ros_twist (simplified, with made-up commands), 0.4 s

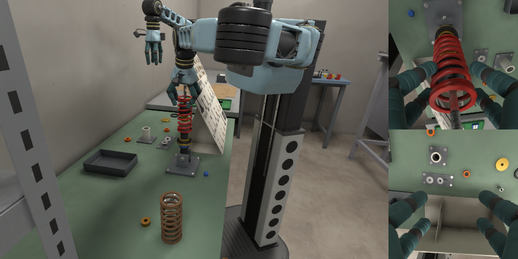R 378 -341 389, 0 0 -100, -39 -92 0, 57, tips 19 -36 131, 19 37 131, -19 37 131, -19 -37 131. L 325 -2 288, -5 -26 -97, 83 -55 10, 36, tips 19 26 131, 19 -26 131, -19 -30 131, -19 31 132. Base. Camera 522 731 511, -29 -87 -40, -95 30 3

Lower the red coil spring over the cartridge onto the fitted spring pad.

right_twist: {linear: {x: 0.000, y: 0.000, z: 0.000}, angular: {x: 0.00, y: 0.00, z: 0.00}}
right_gripper: {position: 0.057}
right_thumb: {thumb_x: 0.000, thumb_y: 0.000, thumb_z: 0.000}
right_index: {index_x: 0.000, index_y: 0.000, index_z: 0.000}
right_middle: {middle_x: 0.000, middle_y: 0.000, middle_z: 0.000}
right_ring: {ring_x: 0.000, ring_y: 0.000, ring_z: 0.000}
left_twist: {linear: {x: 0.004, y: 0.001, z: -0.068}, angular: {x: 0.00, y: 0.00, z: 0.00}}
left_gripper: {position: 0.036}
left_thumb: {thumb_x: 0.000, thumb_y: 0.000, thumb_z: 0.000}
left_index: {index_x: 0.000, index_y: 0.000, index_z: 0.000}
left_middle: {middle_x: 0.000, middle_y: 0.000, middle_z: 0.000}
left_ring: {ring_x: 0.000, ring_y: 0.000, ring_z: 0.000}
cmd_vel: {linear: {x: 0.000, y: 0.000}, angular: {z: 0.000}}
